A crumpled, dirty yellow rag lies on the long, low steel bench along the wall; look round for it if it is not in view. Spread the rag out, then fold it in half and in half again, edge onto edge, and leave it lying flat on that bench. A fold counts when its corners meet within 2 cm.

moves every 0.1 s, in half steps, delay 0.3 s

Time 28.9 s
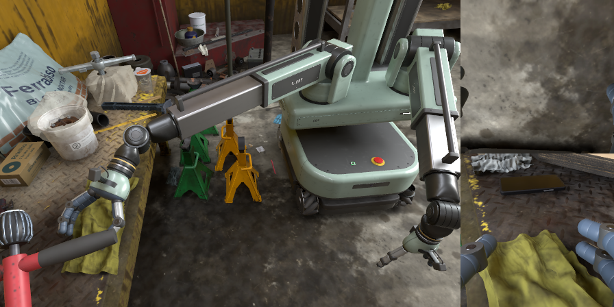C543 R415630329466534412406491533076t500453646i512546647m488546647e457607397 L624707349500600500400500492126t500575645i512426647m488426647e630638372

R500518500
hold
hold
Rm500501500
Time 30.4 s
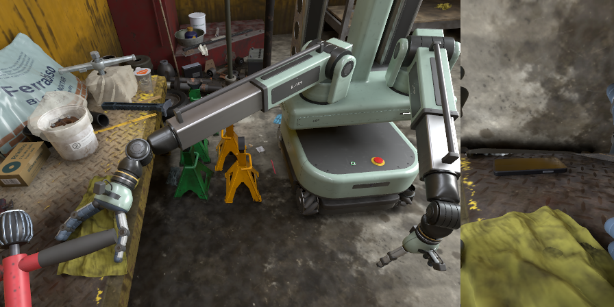C543 R413640329466534413406491533126t500423643i512570647m488574645e455616396 L624707349500600500400500492126t500575645i512426647m488426647e630638372

R494498503
R494498503
R492498502t500503501
R492498502500502500500t500504501
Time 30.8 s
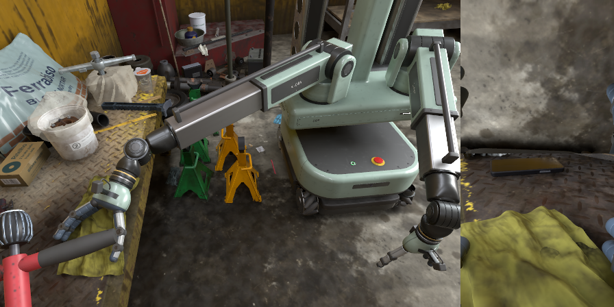C543 R412640330466534412406492534126t500427645i512570647m488570647e454616397 L624707349500600500400500492126t500575645i512426647m488426647e630638372

R491498504
Rt500504501
R494498503500500500500t500504501
R496486502t500503501
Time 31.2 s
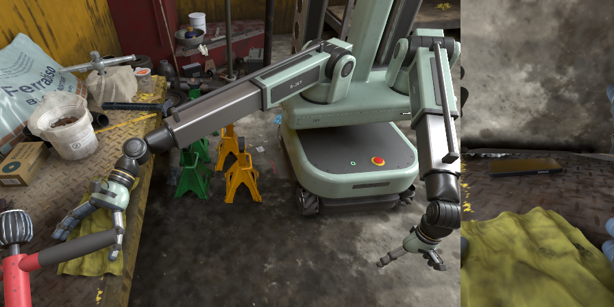C543 R411639330466534412406493534126t500427645i512570647m488570647e453616397 L624707349500600500400500492126t500575645i512426647m488426647e630638372

R497468501
R500442500t500500501
R501428498t500498500
R503442499
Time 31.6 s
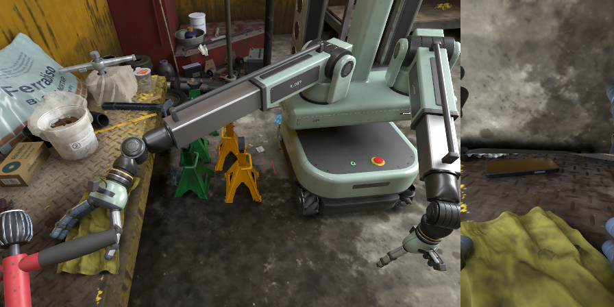C543 R410639331466534412406493534122t500431646i512570647m488570647e452616397 L624707349500600500400500492126t500575645i512426647m488426647e630638372

hold
R502486501t500499499
R500494500
hold
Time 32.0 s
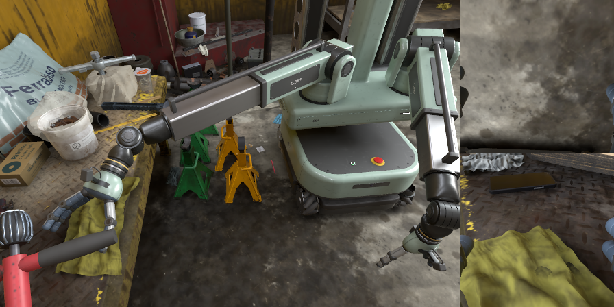C543 R410630331466534412406493534123t500430646i512570647m488570647e452608397 L624707349500600500400500492126t500575645i512426647m488426647e630638372

hold
R500512484496508507500t500512500i500488500m500488500
R501524470495516513500
R503524471t500511500i500489500m500488500
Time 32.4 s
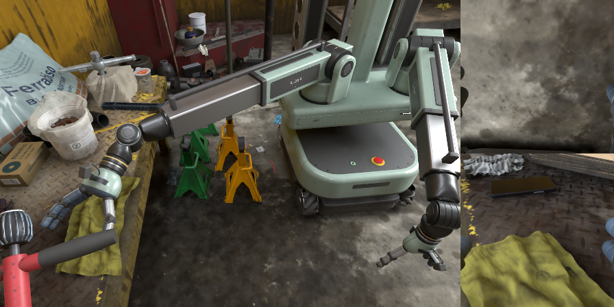C543 R410628331466534412406493534124t500429645i512570647m488570647e452607397 L624707349500600500400500492126t500575645i512426647m488426647e630638372

R502512485498508508500t500506500i500489500m500489500
R500502496498504503500t500505500i500489500m500488500
Rt500505500i500489500m500488500
Rt500506500i500490500m500490500
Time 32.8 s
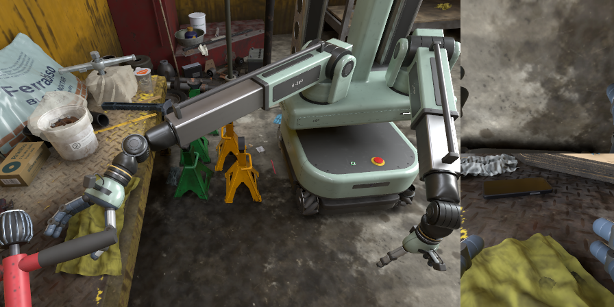C543 R410632327459530414409489540099t500441646i512558647m488557647e456611394 L624707349500600500400500492126t500575645i512426647m488426647e630638372

Rt500507500i500496500m500495500
Rt500508500i500496500m500497500
Rt500503500i500499500
Rt500506500i500492499m500492499
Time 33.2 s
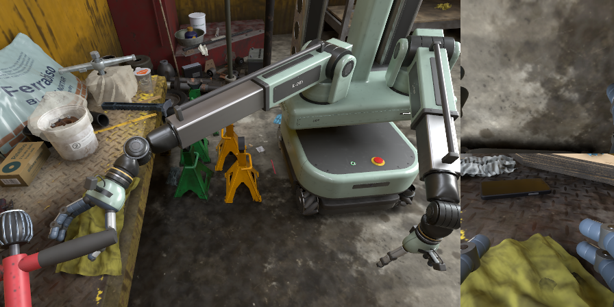C543 R410632327457529414410488541080t500448646i512545647m488544647e456612393 L624707349500600500400500492126t500575645i512426647m488426647e630638372

Rt500503500i500498500m500499500
Rt500504500
Ri500502500
hold
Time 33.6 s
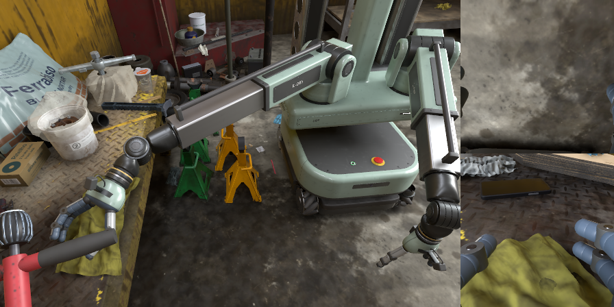C543 R410632327457529414410488541069t500454646i512541647m488540646e457612393 L624707349500600500400500492126t500575645i512426647m488426647e630638372

hold
R500516496504500498500
R502532492506500497500
R502540492
R500536496
R501524498
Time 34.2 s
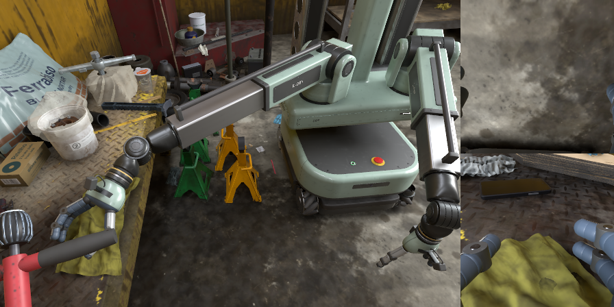C543 R409632327457530415410489541068t500457646i512542647m488542647e456612393 L624707349500600500400500492126t500575645i512426647m488426647e630638372

hold
hold
hold
Rt500493500i500506500m500506500
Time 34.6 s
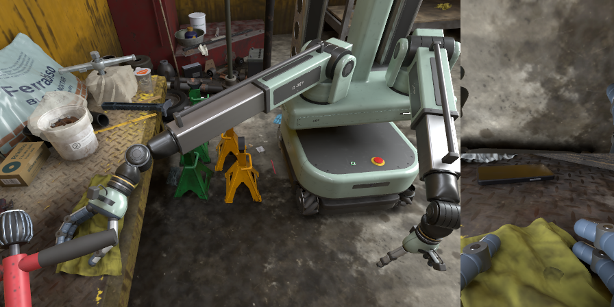C543 R410639326458532415409489541068t500457646i512542647m488542647e456617392 L624707349500600500400500492126t500575645i512426647m488426647e630638372

R503500499501500498500t500485499i500512500m500515499
R504500498t500483499m500516499
R506500497501500498500t500485498m500512499
Rm500502500
R506502497500500500500m500498501
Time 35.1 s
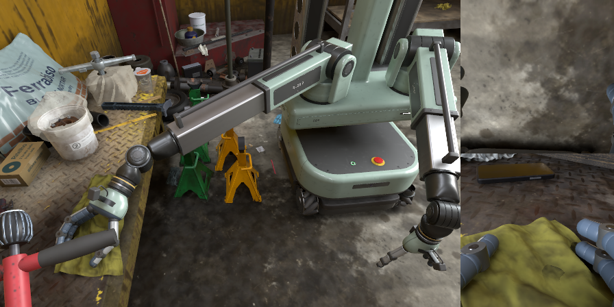C543 R410639326458532415409489541077t500453646i512546647m488547647e456617392 L624707349500600500400500492126t500575645i512426647m488426647e630638372

R504502498500500500500i500501500m500497501
R504502498t500499500
R504500498500500500500t500501501
R504498498t500502501i500499500
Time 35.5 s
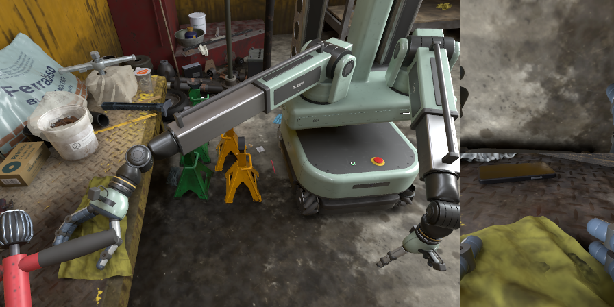C543 R410639325458532415409490541098t500440644i512553647m488556646e457617391 L624707349500600500400500492126t500575645i512426647m488426647e630638372

R504486498t500508501i500496500m500497500
R503470499t500511501i500493500m500494500
R503444499t500513501i500492500m500493500
R502430501t500499500i500504500m500502500
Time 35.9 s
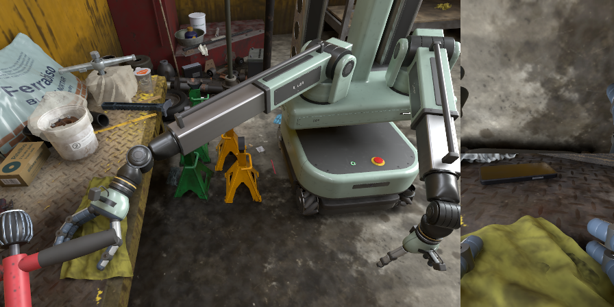C543 R411639325458532415409491541096t500441645i512553647m488555647e457617391 L624707349500600500400500492126t500575645i512426647m488426647e630638372

R500440500i500506500m500504500
hold
hold
hold
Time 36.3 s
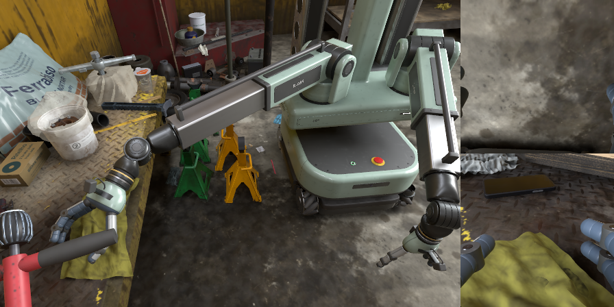C543 R411631325458532415409491541084t500449646i512549647m488551647e457611391 L624707349500600500400500492126t500575645i512426647m488426647e630638372

hold
R506480525505516491500t500496500i500505500m500504500
R512462551513532482500
R519440578518548473500
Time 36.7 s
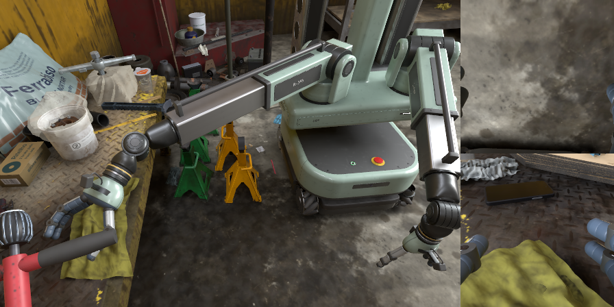C543 R411628325458532415409491541091t500445645i512553647m488554647e457608391 L624707349500600500400500492126t500575645i512426647m488426647e630638372

R519430594522558471500
R517428598523560469500
R514430594522558471500
R511440580519552476500
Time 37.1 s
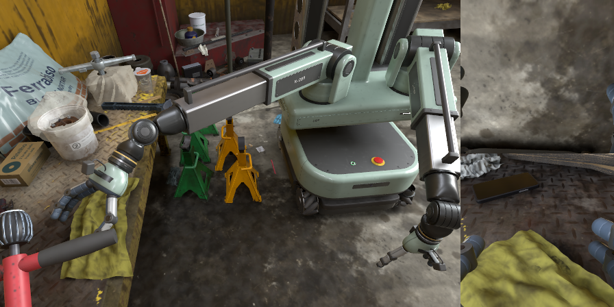C543 R413623334448543426417496556099t500441645i512558647m488557647e463600393 L624707349500600500400500492126t500575645i512426647m488426647e630638372

R509450568516542481500
R506466545510528487500
R503482523507516492500
hold
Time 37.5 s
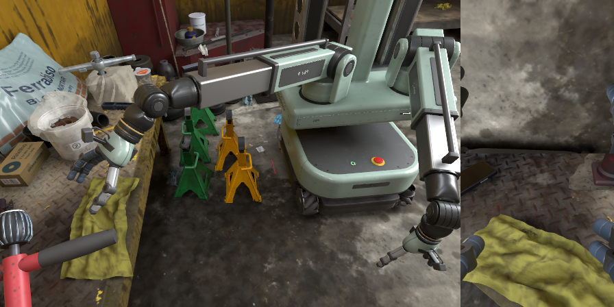C543 R415613349437559450438500579099t500441645i512558647m488557647e473582395 L624707349500600500400500492126t500575645i512426647m488426647e630638372

hold
hold
hold
R502496501
